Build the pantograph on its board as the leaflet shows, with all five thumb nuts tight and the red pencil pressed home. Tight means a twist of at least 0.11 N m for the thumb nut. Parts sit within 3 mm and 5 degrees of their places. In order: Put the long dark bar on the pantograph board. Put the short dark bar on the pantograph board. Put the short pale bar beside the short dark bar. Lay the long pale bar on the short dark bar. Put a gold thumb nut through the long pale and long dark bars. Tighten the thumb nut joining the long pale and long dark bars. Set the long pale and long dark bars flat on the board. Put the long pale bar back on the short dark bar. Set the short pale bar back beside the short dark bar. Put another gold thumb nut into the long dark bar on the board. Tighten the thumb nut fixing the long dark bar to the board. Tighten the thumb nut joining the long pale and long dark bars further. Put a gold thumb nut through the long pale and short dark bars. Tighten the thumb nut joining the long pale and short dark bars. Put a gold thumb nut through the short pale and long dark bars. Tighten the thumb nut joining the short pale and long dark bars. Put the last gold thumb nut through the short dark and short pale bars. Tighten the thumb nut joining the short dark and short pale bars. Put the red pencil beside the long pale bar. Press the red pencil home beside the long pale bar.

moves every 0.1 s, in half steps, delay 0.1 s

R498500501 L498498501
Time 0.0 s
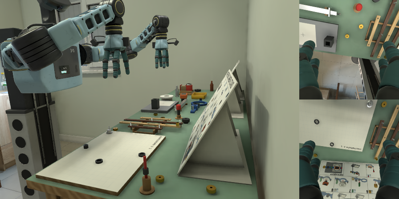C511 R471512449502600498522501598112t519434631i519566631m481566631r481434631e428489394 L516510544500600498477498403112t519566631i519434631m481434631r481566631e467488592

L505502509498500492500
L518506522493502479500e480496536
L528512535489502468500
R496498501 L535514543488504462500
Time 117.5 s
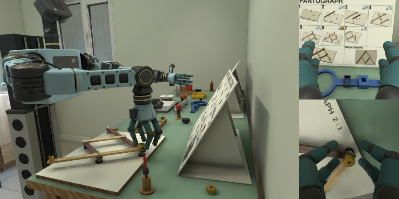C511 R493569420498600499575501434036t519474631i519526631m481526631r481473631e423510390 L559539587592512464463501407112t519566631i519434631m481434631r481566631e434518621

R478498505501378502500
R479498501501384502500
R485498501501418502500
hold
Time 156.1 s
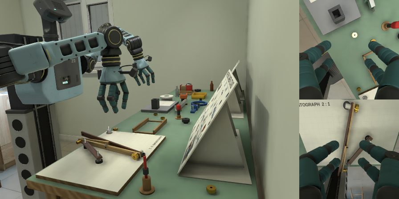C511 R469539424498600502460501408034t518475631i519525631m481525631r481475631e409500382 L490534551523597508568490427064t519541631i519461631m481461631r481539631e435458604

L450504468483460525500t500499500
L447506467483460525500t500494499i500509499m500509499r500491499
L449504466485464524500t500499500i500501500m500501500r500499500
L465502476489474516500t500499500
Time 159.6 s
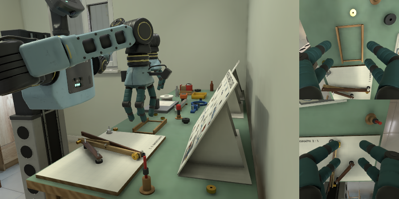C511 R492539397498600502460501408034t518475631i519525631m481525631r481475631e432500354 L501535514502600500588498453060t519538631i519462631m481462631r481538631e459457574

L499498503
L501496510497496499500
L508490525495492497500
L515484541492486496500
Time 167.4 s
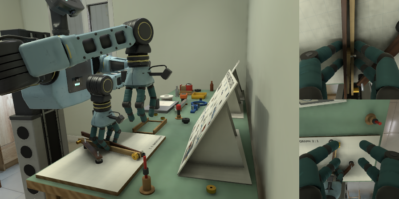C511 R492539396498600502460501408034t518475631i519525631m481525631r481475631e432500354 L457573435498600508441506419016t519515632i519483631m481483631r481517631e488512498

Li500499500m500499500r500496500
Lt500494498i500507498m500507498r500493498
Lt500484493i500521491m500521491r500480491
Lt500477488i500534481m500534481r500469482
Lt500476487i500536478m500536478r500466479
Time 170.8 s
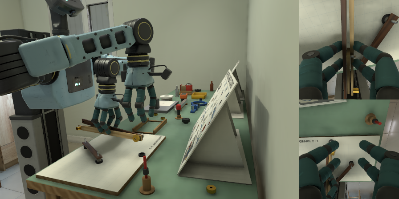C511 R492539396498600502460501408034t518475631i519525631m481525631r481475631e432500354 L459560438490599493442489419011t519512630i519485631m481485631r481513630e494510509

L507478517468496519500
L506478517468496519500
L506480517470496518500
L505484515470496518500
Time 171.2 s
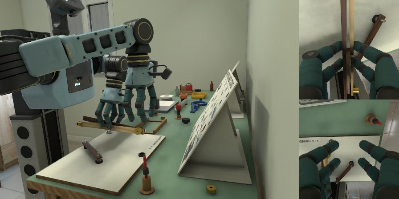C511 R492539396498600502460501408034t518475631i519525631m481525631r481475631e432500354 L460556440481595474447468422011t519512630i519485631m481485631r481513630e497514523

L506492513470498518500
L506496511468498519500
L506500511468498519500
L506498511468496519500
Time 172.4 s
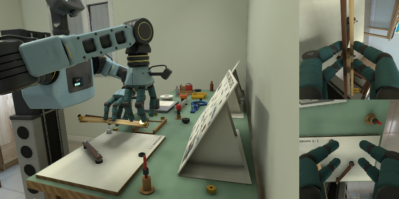C511 R492539396498600502460501408034t518475631i519525631m481525631r481475631e432500354 L462554443459559430468419451011t519512630i519485631m481485630r481513630e487532555

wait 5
L496498501
hold
hold
hold
L501500504489498506500
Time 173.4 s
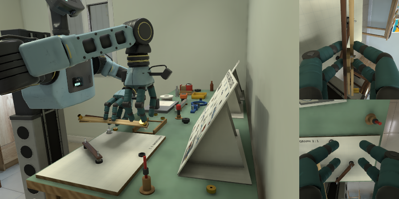C511 R492539396498600502460501408034t518475631i519525631m481525631r481475631e432500354 L462554443459557429469418452011t519512630i519485631m481485630r481513630e487533556

L502500506478498511500
L503500510472498517500
L503498510468498519500
L505498509468496519500
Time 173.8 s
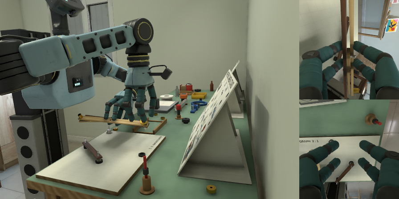C511 R492539396498600502460501408034t518475631i519525631m481525631r481475631e432500354 L462554444457548424474413459011t519512630i519485631m481485630r481514630e483536559

L505500509470496516500
L504500507478496511500
Lt500479489
hold
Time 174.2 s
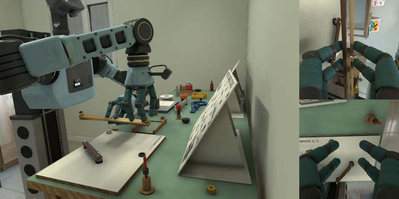C511 R492539396498600502460501408034t518475631i519525631m481525631r481475631e432500354 L463554445454532417482405473011t519512630i519485631m481485630r481514630e477541564

hold
hold
L499500504489500506500
L500498506481498512500
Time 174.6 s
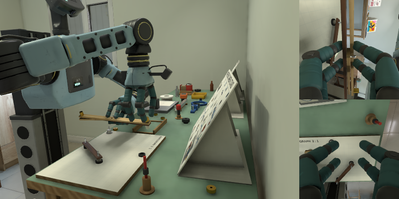C511 R492539396498600502460501408034t518475631i519525631m481525631r481475631e432500354 L463554445455529416484404476011t519512630i519485631m481485630r481514630e476542565

L502500508471498516500
L503500510470496518500
L503502510468496519500
L503502510470496518500
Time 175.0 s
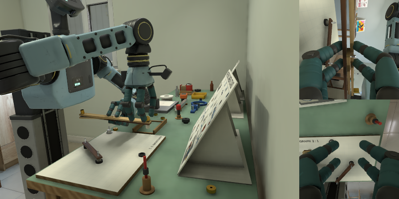C511 R492539396498600502460501408034t518475631i519525631m481525631r481475631e432500354 L464554446454511412493401491011t519512630i519485631m481485630r481514630e470547566

L500500506478496511500
L499500503487498506500
hold
hold
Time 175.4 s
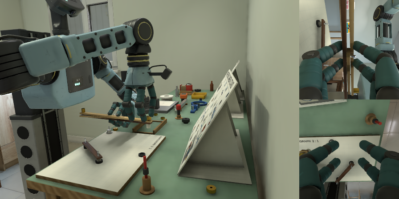C511 R492539396498600502460501408034t518475631i519525631m481525631r481475631e432500354 L464554446455498411500400503011t519512630i519485631m481485630r481514630e463552566

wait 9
Rt500499500r500499500
Rt500493502i500507502m500507502r500493502
Rt500481503i500521503m500521503r500479503
Rt500471502i500531502m500529502r500471502
Rt500471499i500530499m500529499r500471499
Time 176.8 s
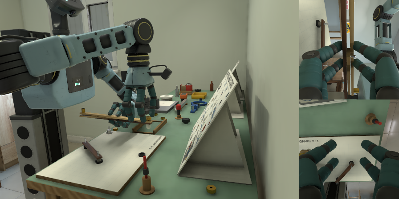C511 R492539396498600502460501408042t518471632i519529632m481528633r481471632e432500354 L464554446455497411500400503011t519512630i519485631m481485630r481514630e463552566

Rt500477497i500523497m500524497r500476497
Rm500515497
Ri500507498
Rr500497499 Lt500479490i500535476
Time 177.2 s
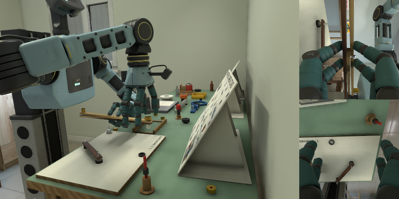C511 R492539396498600502460501408108t518437632i519562632m481561633r481439633e432500354 L464554446455497411500400503011t519512630i519485631m481485630r481514630e463552566

R497500505t500505499i500496499m500496499r500504499
R496502527t500505500i500495500
R493504549500502500500t500510500i500490500m500491500r500509500
R491506568500504500500t500504501i500497501m500498501r500502501 L499498503
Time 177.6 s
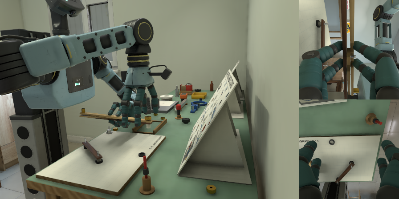C511 R492539397498600502460501408110t518437631i519563631m481563631r481437631e433500354 L464554446455497411500400503011t519512631i519485630m481485630r481514630e463552566

R488506573t500506501i500490502m500491502r500509502
R487508576500504500500t500508500i500491500m500491500r500509500
R486508574t500510499i500491499m500491499r500509499
R487508576500504500500t500509499i500493498m500493498r500507498
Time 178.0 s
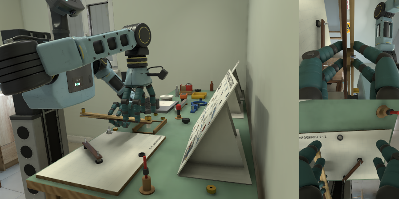C511 R490540409498600502458501409090t518447632i519552633m481554633r481446633e438500357 L464554446455497411500400503011t519512631i519485630m481485630r481514630e463552566

R487508576t500510499i500491499m500491499r500509499
R487508576502504499500t500512500i500489500m500489500r500510500
R486508574502504499500t500512500i500488500m500488500r500512500
R486508572502504499500t500512500i500488500m500488500r500512500
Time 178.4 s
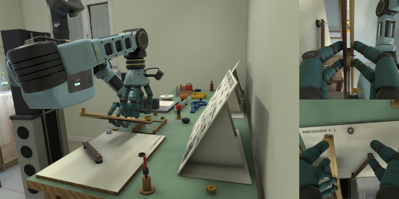C511 R488542421498600501456501410066t518460631i519542631m481543631r481457631e445500361 L464554446455497411500400503011t519512631i519485630m481485630r481514630e463552566

R488508567t500512500i500488500m500488500r500511500
R492506547500502500500t500505500i500489500m500488500r500512500
R495502525t500504500i500495500m500495500r500505500
Rt500502500i500496500m500495500r500506500
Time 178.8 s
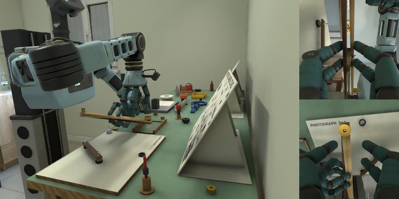C511 R486543432498600502455501411038t518474631i519528631m481529631r481470631e452500367 L464554446455497411500400503011t519512631i519485630m481485630r481514630e463552566

Rt500505499i500494498m500494498r500506498
Rt500501500i500498500m500498500r500502500
Rr500501500
R498502501
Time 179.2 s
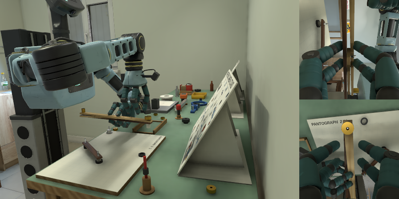C511 R486543433498600502454501411030t518477631i519523631m481524631r481476631e452500367 L464554446455497411500400503011t519512631i519485630m481485630r481514630e463552566

R498512501502502499500t500499500i500501500
R499522503t500499500i500501500r500499500
R499530503t500499500
R499532503500502500500
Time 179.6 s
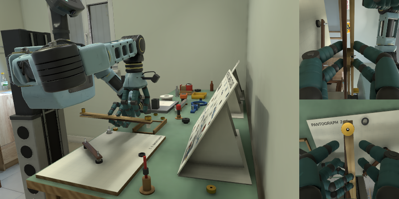C511 R486546434498600503454502411033t518476631i519524631m481525631r481476631e452501367 L464554446455497411500400503011t519512631i519485630m481485630r481514630e463552566

R499526503
R499522503
R499518503
R499518503
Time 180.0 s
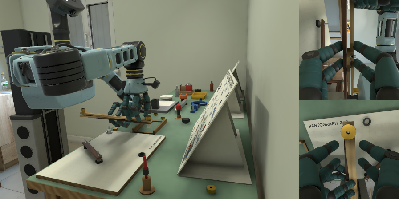C511 R486550434498600503453501412033t518475631i519525631m481525631r481475631e452503367 L464554446455497411500400503011t519512631i519486630m481485630r481514630e463552566

R498516501
R498514501
R498510501
hold
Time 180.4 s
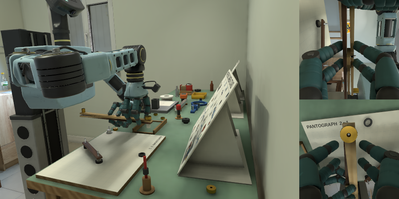C511 R486553434498600502453501412033t518475631i519525631m481525631r481475631e452505367 L464554446455497411500400503011t519512631i519486630m481485630r481514630e463552566

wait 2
R498500501
R498502501
R498504501
R498504501
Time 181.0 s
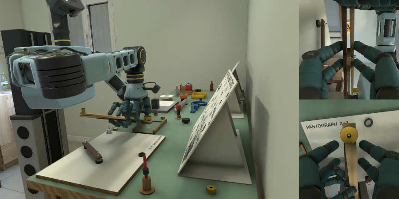C511 R486554434498600503453502412033t518475631i519525631m481525631r481475631e452505367 L464554446455497411500400503011t519512631i519486630m481485630r481514630e463552566

hold
R498502501
hold
hold
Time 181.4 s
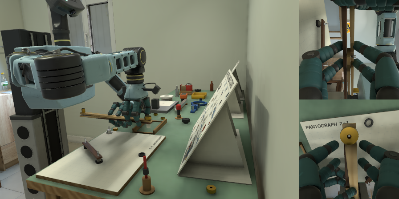C511 R486555434498600503453502412033t518475631i519525631m481525631r481475631e452505367 L464554446455497411500400503011t519512631i519486630m481485630r481514630e463552566

hold
Rt500501500i500499500m500498500r500501500
Rt500503499i500495499m500494499r500505499
Rt500512497i500482495m500482494r500518495
Rt500505499i500493498m500492498r500507498
Rt500512496i500483493m500482493r500517493
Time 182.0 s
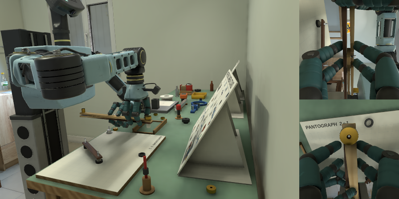C511 R486555434498600503453502412023t518480630i519519630m481518630r481481630e452505367 L464554446455497411500400503011t519512631i519486630m481485630r481514630e463552566

Rt500511496i500483493m500481492r500518493
Rt500510496i500484493m500482492
Rt500516493i500476487m500474485r500526486
Rt500517492i500474485m500472483r500529484
Rt500517492i500473485m500471483
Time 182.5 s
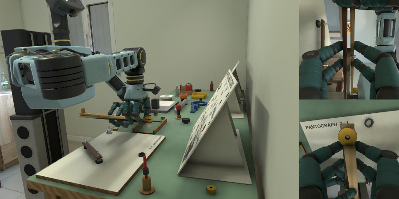C511 R486555434499600503453502412012t518485628i519513628m481513629r481486629e452505367 L464553447455497411500400503011t519513631i519486630m481485630r481514630e463552566

Lt500479490i500534477r500467478
hold
Rr500529483
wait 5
R497496503
hold
hold
R498498501
hold
hold
hold
Lt500481492i500532481m500533480r500469481
Lt500484494i500529484m500530483r500472484
Lt500492497i500515493m500515493r500486493
Lt500499500i500500499m500500499r500499500
Lt500502500i500498500m500498500r500502500
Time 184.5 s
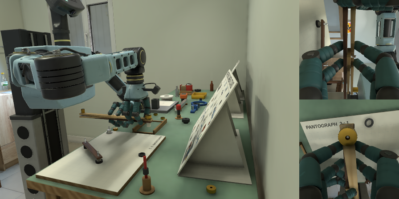C511 R486555434499600503453502412012t518485628i519513628m481513629r481486629e452505367 L464554447455497411500400503012t519514631i519485630m481485630r481515630e462552566

Lt500502500i500497500m500498500r500503500
Li500499500
Lr500500499
Lt500505499i500498500m500496500r500503500
Lt500506499i500497500
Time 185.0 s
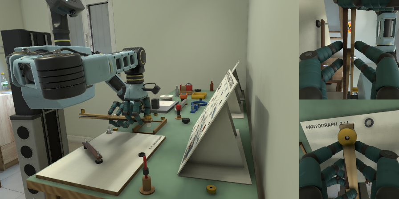C511 R486555434499600502453502412012t518485628i519513628m481513629r481486629e452505367 L464554446455497411500400503018t519516631i519483630m481482631r481517630e463552566

Lt500504500i500497501m500498501r500503501
hold
hold
Lr500501500
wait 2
L506500513t500501500i500498500m500498500r500502500
L512500525t500503500i500497500m500497500r500503500
